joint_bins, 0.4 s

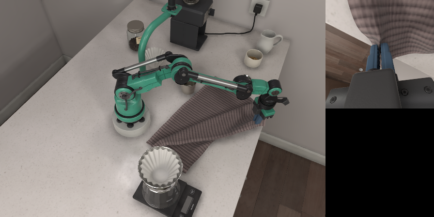R joints -23 64 106 0 90 160, 433 186 58, 0 0 -100, -68 73 0, 4. Camera 366 -446 841, -27 53 -80, 89 46 0

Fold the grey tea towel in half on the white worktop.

121 105 121 128 128 127 1
